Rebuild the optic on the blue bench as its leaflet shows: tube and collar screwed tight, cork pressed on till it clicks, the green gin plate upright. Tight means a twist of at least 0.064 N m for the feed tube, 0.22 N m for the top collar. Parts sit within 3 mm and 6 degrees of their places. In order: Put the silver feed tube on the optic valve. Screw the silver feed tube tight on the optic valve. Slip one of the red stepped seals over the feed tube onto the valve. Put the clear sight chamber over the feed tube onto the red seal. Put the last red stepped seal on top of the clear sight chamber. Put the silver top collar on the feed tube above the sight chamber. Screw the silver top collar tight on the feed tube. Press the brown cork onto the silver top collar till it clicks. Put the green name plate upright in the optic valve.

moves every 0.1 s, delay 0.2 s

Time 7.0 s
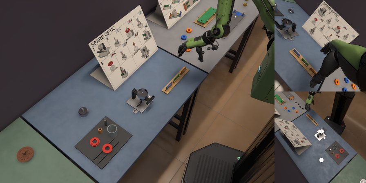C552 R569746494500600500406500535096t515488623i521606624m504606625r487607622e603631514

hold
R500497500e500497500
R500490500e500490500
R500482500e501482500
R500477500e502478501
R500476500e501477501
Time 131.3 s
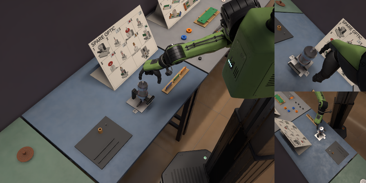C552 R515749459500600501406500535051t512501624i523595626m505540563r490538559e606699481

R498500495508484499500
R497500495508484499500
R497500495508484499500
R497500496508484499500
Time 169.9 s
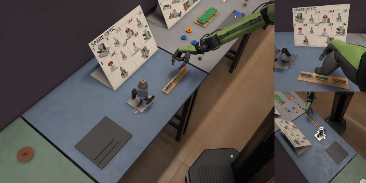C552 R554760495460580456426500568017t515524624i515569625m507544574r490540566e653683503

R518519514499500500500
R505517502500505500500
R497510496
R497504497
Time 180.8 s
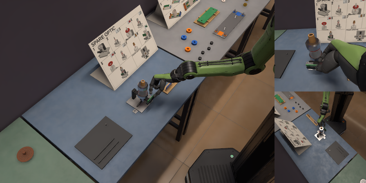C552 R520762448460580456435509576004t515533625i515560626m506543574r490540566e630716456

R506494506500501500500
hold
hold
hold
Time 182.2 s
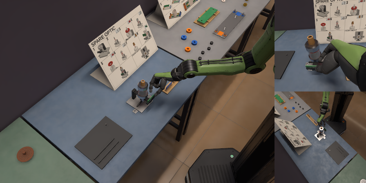C552 R520762448460580455435510576009t515530625i516564626m506543574r490540566e630715457

R500506500
R500502500
hold
hold
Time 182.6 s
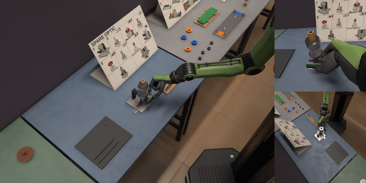C552 R519765448460580455435510575009t515530625i516564626m506543574r490540566e628716455

Rt500507500i500495500
hold
Rt500507500i501494500
Rt500506500i501494500
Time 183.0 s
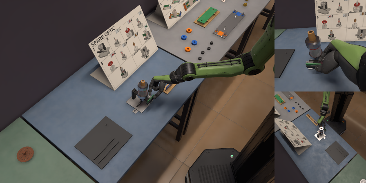C552 R519765448460580455435510575005t515533625i516562626m506543574r490540566e628716455

Rt500506500i501494500
Rt499506500i500494500
Rt500505498i500496498
Rt501509496i501492496m500500498r500500499
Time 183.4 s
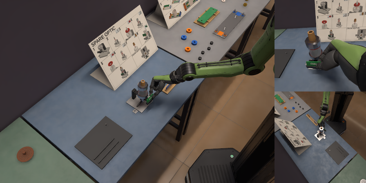C552 R519765448460580455435510575000t515539625i516556626m506543574r490540566e628716455

Rt501514494i502487494m500500497r500500497
Rm500500497
Rt502514495m500500497r500500497
Rt502511496i502490496m500500497r500500497
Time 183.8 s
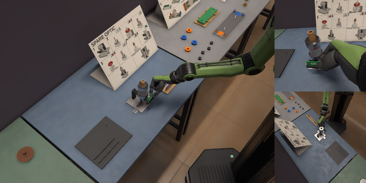C552 R519765448460580455435510575000t515540624i516554625m506544572r490540564e628716455

R501500499500499500500t501509497i501491497m500500497
Ri501493498m500500497r500500497
Rt501508498m500500497
Rt501507498i501493498m500500497r500501498
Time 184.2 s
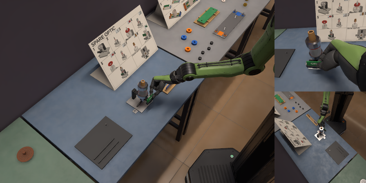C552 R519765448460580455434510575000t515540624i516555625m507544568r490540561e629716455

R501500500500500500500t501506498i501494498m500501498
Rr500502499
Rr500501500
R501500499i501495498m500500501
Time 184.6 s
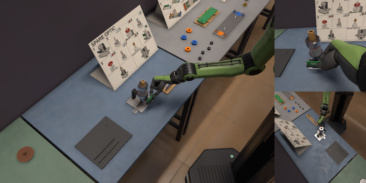C552 R520765448460580455434509575000t515540625i516555626m507544565r490541558e629716455

Rr500500501
hold
hold
Rt501503499i500497499
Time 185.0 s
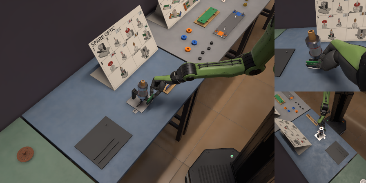C552 R520765447460580455434510575000t515540624i516555625m507545566r490542558e629716455

Rt500499500i500499500
Rt500498500i500501500
Rt500498500i500503500
Rt500497500i499504500
Rt500497500i499504500
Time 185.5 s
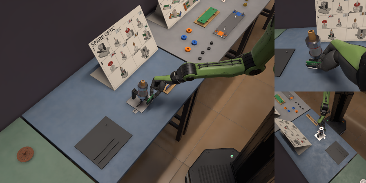C552 R520765447460580455434510575000t514538625i516556626m507545566r490542559e629716455

Rt501496500m500499503r500499503
Ri500501500m500499505r500499505
Rm500499505r500499505
Rr500499504
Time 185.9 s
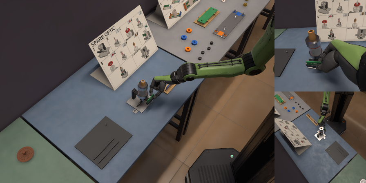C552 R520765447460580455434510575002t515535625i516560625m507544567r490542560e629716455

R500496500m500500502
R501490500m500500502
R504486503500501500500
R508485507500502500500m499500502
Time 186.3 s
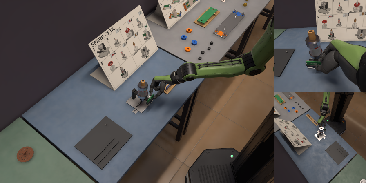C552 R520765447460580455434510575003t515533625i516560625m507543572r490540565e629716455

R510486509500502500500
R509490509500502500500
R506494506
R503498503500501500500
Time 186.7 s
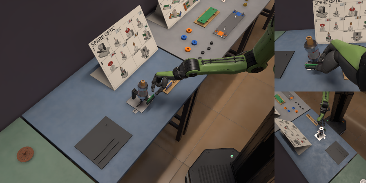C552 R523759450459580456436509576003t515533625i516560625m506543574r490540565e633715459

R500499500
hold
hold
R506498506500501502500t500492500i499508500
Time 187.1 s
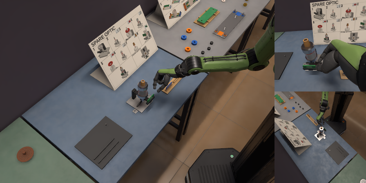C552 R524757452458580457437509577003t515533625i516560625m506543575r490540565e634714461

R513496514500501504500t500483500i499517500
R521494523500501506500t500477500i500524500
R525492529499500508500t500482500i500518500
R526492531499498508500
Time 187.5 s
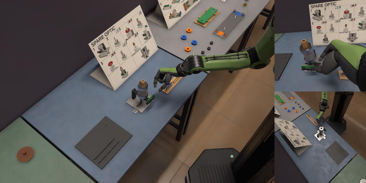C552 R526756454456579457438508578015t515526625i515568626m506543575r490540565e637713464

R524492529499496508500
R518494521499495506500
R511496513499496504500
R504498506
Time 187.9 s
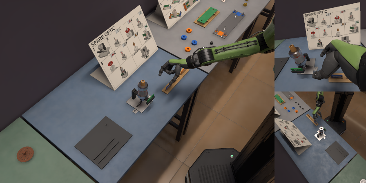C552 R537753467449573455435502576041t515508625i515585626m506543575r490540565e649703481

R501500502500499500500
hold
hold
R500500500500500500500
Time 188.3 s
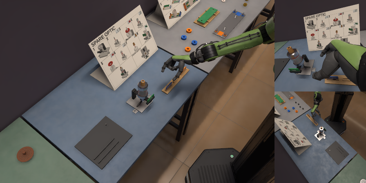C552 R540752470448571452432500573042t515508625i515585626m506543575r490540565e652698487

hold
hold
hold
hold
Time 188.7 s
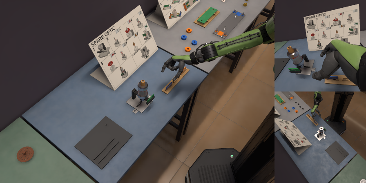C552 R540752470448571452432500573042t515508625i515585626m506543575r490540565e652698487

hold
hold
hold
hold
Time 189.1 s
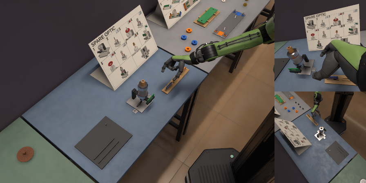C552 R540752470448571452432500573042t515508625i515585626m506543575r490540565e652698487

done
